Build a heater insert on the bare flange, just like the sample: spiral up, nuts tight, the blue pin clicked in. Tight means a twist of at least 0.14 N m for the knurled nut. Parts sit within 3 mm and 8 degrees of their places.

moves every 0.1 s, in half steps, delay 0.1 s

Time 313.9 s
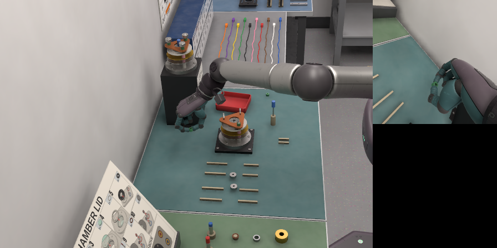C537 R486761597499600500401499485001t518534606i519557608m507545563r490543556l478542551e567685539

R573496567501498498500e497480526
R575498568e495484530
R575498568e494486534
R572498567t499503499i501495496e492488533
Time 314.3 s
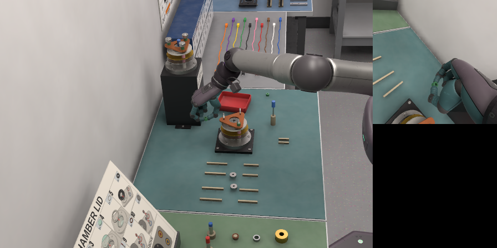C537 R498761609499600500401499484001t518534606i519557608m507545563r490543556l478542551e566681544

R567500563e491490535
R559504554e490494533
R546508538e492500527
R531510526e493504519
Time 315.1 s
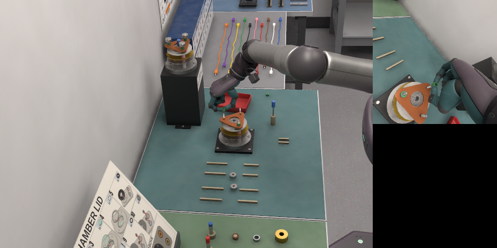C537 R511763620499600500401500484002t517534606i519557607m507545563r490543556l478542551e564680550

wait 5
R502500501
hold
hold
hold
hold
R503502499
R503504499
R504506499
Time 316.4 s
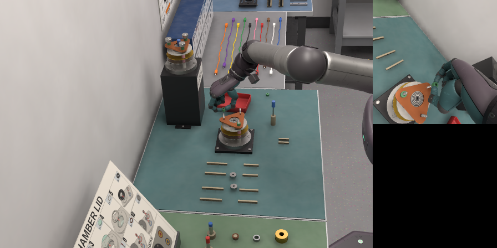C537 R511763620500600500401500484002t517534606i519557607m507545563r490543556l478542551e564680550

R504506499
R504506501
R502506501
R502504501
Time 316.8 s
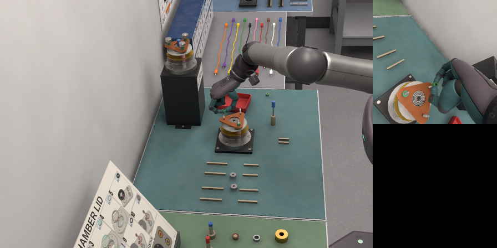C537 R511765619500600500401500484002t517534606i519557607m507545563r490543556l478542551e564681550

R502504501
hold
R504504501
R504504501
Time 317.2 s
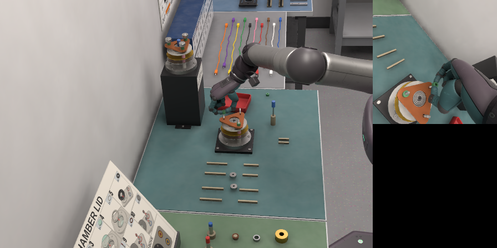C537 R511766619500600500401500484002t517534606i519557607m507545563r490543556l478542551e564681550

R504506501
R502498501
hold
hold
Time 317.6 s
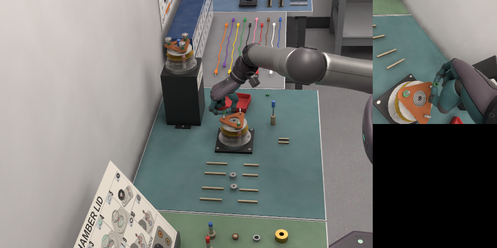C537 R511766619500600500401500484002t517534606i519557607m507545563r490543556l478542551e564681550

hold
hold
Rt501504499i501495498
hold
R503498503
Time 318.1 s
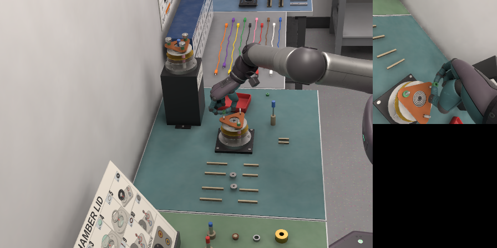C537 R511766619500600500401500484002t517534606i519557607m507545563r490543556l478542551e564681550

R503500503
hold
hold
R502502501
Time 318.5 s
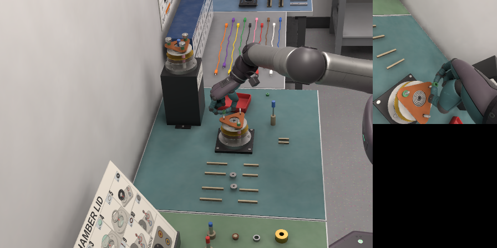C537 R511766620500600500401500484002t517534606i519557607m507545563r490543556l478542551e564681551

R502504501
hold
R502498501
hold
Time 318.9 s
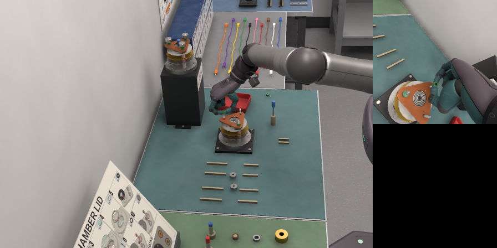C537 R511766620500600500401500484002t517534606i519557607m507545563r490543556l478542551e564681551

hold
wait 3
R504500501
R503498503
hold
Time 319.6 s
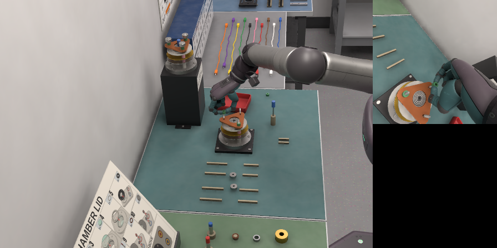C537 R511766619500600500401500484002t517534606i519557607m507545563r490543556l478542551e564681551

hold
hold
hold
R504500501
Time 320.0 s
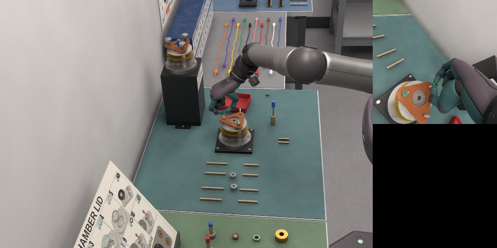C537 R511765620500600500401500484002t517534606i519557607m507545563r490543556l478542551e564681551

R502502501
hold
R502504501
hold
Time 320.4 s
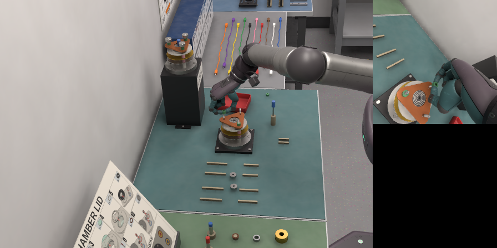C537 R511766620500600500401500484002t517534606i519557607m507545563r490543556l478542551e564681551

R504506501
R502498501
hold
hold
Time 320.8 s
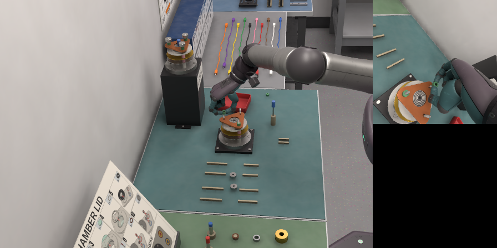C537 R511766620500600500401500484002t517534607i519557607m507545563r490543556l478542551e564681551

hold
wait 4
R501498503
Rt501505498i500497499
hold
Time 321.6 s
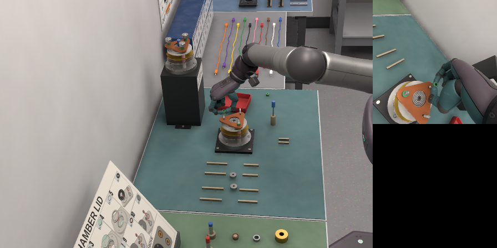C537 R511766620500600500401500484002t517534607i519557607m507545563r490543556l478542551e564681551

R504500501
R504502501
hold
R502502501
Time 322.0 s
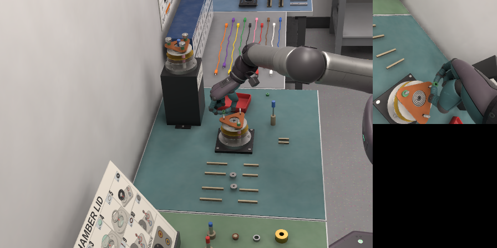C537 R511766620500600500401500484001t518534606i518557608m507545563r490543556l478542551e564681551

R501502503
R501504503
R501504503
R502504501
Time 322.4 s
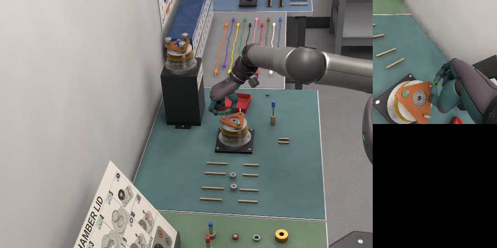C537 R511767620500600500401500484001t518534606i518557608m507545563r490543556l478542551e564681551

R504506501
R504508501
R504508501
R504508501
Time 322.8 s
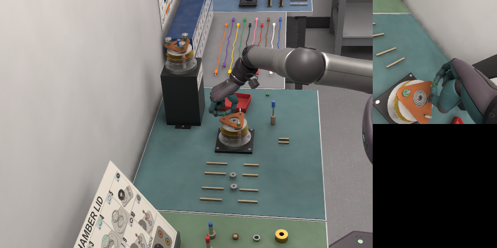C537 R511768620500600500401500484001t518534606i518557608m507545563r490543556l478542551e563682551

R504510501
R502508501
hold
hold
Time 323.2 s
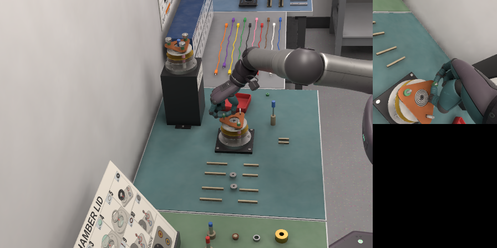C537 R511770620500600500401500484001t518534606i518557608m507545563r490543556l478542551e563683552

hold
Rt500502499i500498499
Rt500501500i500499500
Rt500498500i500502500
Rt500495502i499504500
Rt500494498i499509499m500499503r500499502l500499501
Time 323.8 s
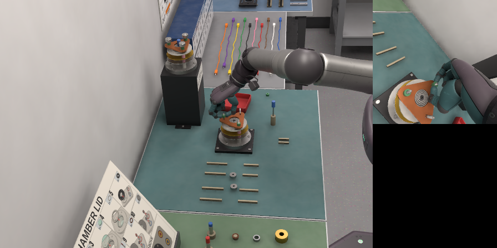C537 R511770620500600500401500484004t518533607i518559608m507545563r490543556l478542551e563683552

Rt500494500m500499506r500500504l501497503
Rt500497499r500499504l500499504
Rm500500506l500499503
R504496501m500500505r500497504l500499506
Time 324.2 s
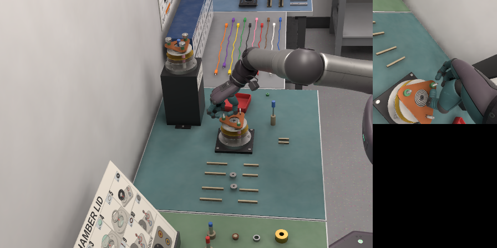C537 R511770620500600500401500484013t518527606i517567607m507544569r490542560l478540554e563683552

R504494501m500500504r500498504
Rr500499504
R501496503m500500501r500500502
Rr500500502
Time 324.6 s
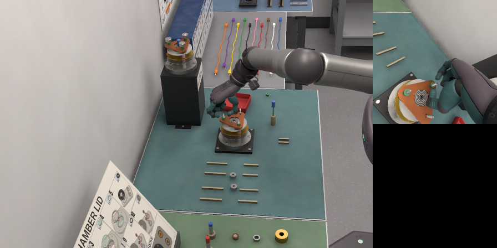C537 R511769620500600500401500484013t518527606i517567607m507544573r490540564l478539559e563682552

hold
hold
R502492501
R504482501
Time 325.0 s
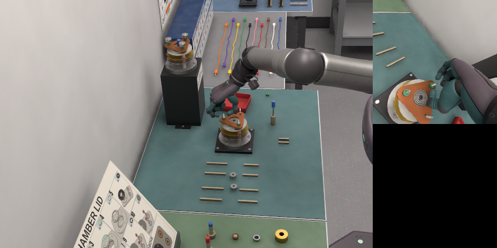C537 R511769620500600500401500484013t518527606i517567607m507544574r490540566l478539559e563682552

R504466501
R507456505e509482499
R515458516497502501500e506484506
R527466536498504499500e500488517
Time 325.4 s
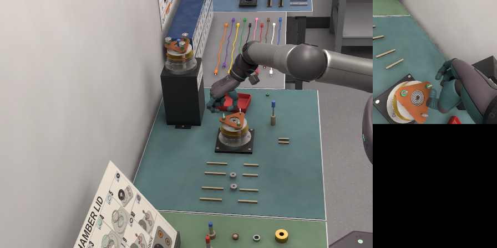C537 R511762621499600500401499484013t518527606i517567607m507544574r490540566l478539559e565679552

R543480558500508500500e496492535
R555490577500510500500e490496550
R562500587500510500500e486502561
R565504592500510500500e486506567
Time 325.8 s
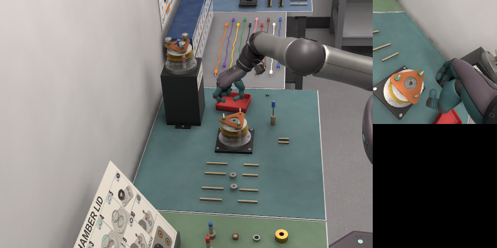C537 R520760633499600500401499490013t518527606i517567607m507544574r490540566l478539559e563678559

R566504592500512500500e487508570
R567504590500512500500e490508573
R565502590500512500500e492508574
R563504589500510500500e493512576
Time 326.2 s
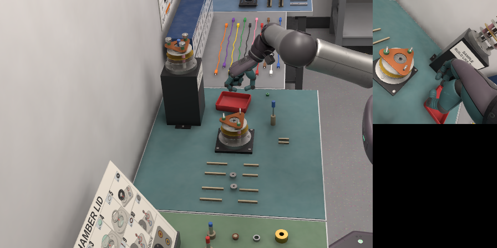C537 R531761649499600500400499497013t518527606i517567607m507544574r490540566l478539559e562679572

R564514587500510500500e495518579
R563524585500510500500e496524582
R560540581500508500500e498532582
R557550578500508500500e499540585
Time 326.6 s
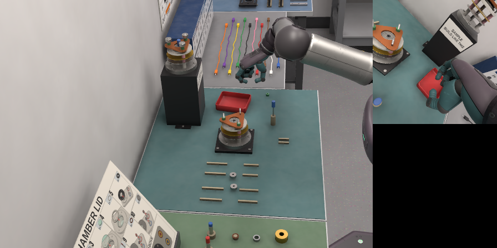C537 R542765664500600500400500503013t518527606i517567607m507544574r490540566l478539559e561683586

R555558576e501544585
R555560576502506501500e505546585
R556560574502506501500e510548583
R556560569502506501500e515548580
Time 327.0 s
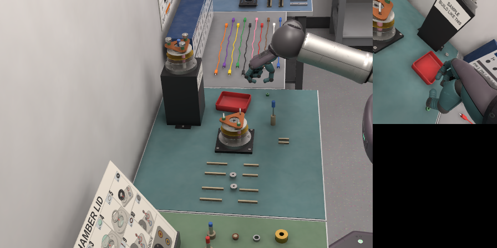C537 R551776678500600500400500506013t518527606i517567607m507544574r490540566l478539559e561691601

R547558558e516546568
R536558543500504500500e512544553
R520552527
R510544512
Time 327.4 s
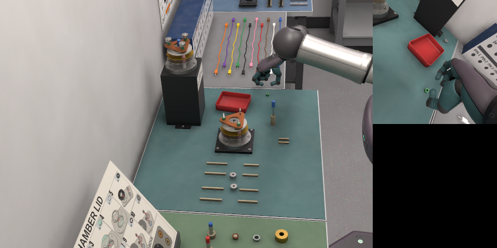C537 R558786687500600500400500508013t518527606i517567607m507544574r490540566l478539559e564698612

R503532503
R501518498
R501506498
hold
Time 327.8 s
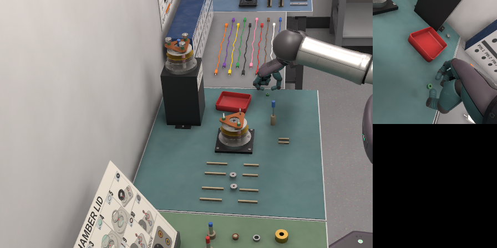C537 R558790687500600500400500509013t518527606i517567607m507544574r490540566l478539559e564701613

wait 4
R501498496
hold
hold
hold
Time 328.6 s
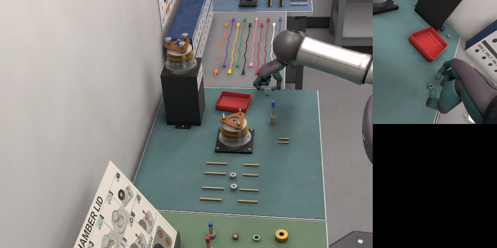C537 R558791687500600500400500509013t518527606i517567607m507544574r490540566l478539559e564701613

R500504500
R500510500
R500518500
R500522500
R500520500
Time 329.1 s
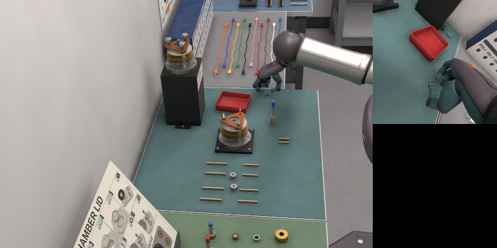C537 R557793687500600500400500509013t518527606i517567607m507544574r490540566l478539559e564702614

R500514500
hold
R503502499
hold
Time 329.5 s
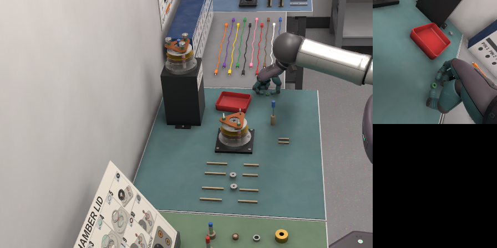C537 R557795687500600500400500509013t518527606i517567607m507544574r490540566l478539559e564703614

hold
R501500498
hold
R501502498
R501502498
R503504499
hold
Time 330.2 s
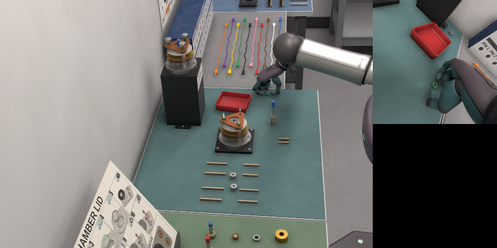C537 R557796687500600500400500509013t518527606i517567607m507544574r490540566l478539559e564704614

R503502499
R501502498e498510499
R501502498
R501502498
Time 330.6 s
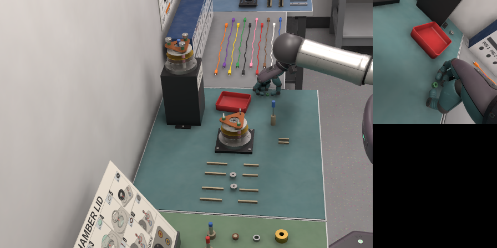C537 R557797687500600500400500509013t518527606i517567607m507544574r490540566l478539559e564705614

R500502500
hold
R503504499t499500500i500500501
R503498499
hold
hold
Ri500500501
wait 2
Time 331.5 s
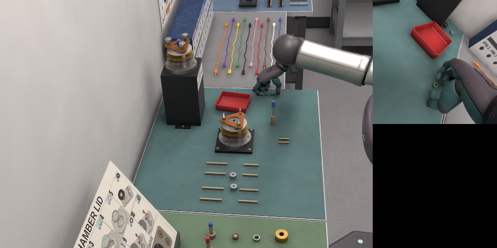C537 R557797687499600500400499509013t517527606i517567608m507544574r490540566l478539559e564705614

Rt500505500i500495500
hold
Rt501504500i501495500
Ri501495500
Rt500501500i500495500
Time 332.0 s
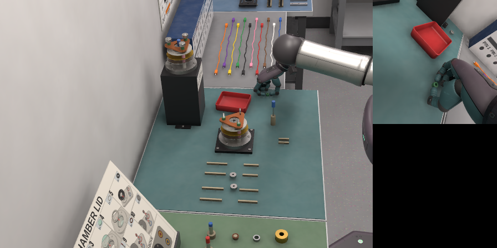C537 R557797687500600500400500509005t518532606i518561608m507544574r490540566l478539559e564705614

Rt500502500i500495500
Rt500503500i500495500
Rt500499500i500499500
R501502498t500502499i500498499m500500499r500500499l501500499
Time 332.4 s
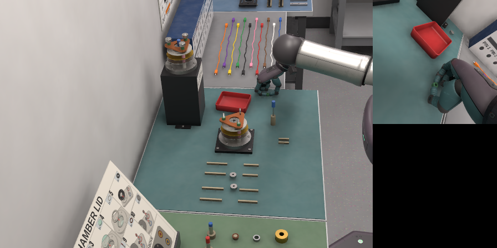C537 R557797687500600500400500509002t517533607i518557608m507544574r490540566l478539559e564705614

Rt501504498i501497498m500500497r500500497l501501497
R501500498
Rt501505498i501496498m500500497r500500497
R503500499t500504498m500500497r500500497l500500498
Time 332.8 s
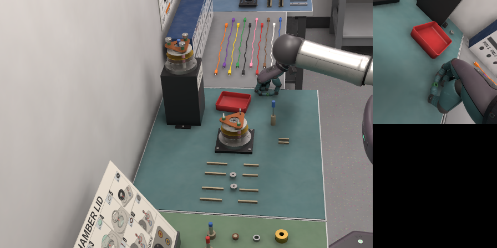C537 R557797687500600500400500509001t518534606i519557607m507544571r490540563l479540557e564705614

Rm500500497l500500498
Rm500500497r500500497l500500498
Rm500500497r500500497l500501498
hold
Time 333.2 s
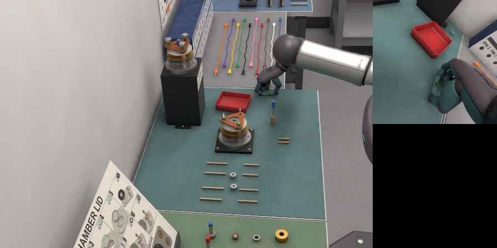C537 R557797687499600500400499509001t518534606i519557607m507544567r490540559l479540554e564705614

R501502498m500500497r500501498l500501498
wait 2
R503498499m500501498r500501499l500501498
R503496499
R503490499
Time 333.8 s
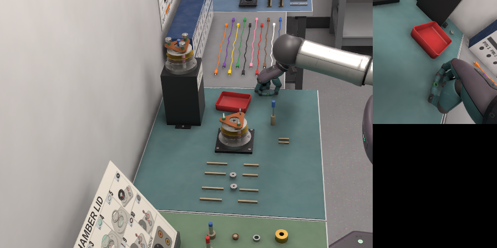C537 R557797687499600500400500509001t518534606i519557607m507544563r490541557l478542551e564704614

R501482498r499501499
R499470497
R498462493
R493452485500498500500
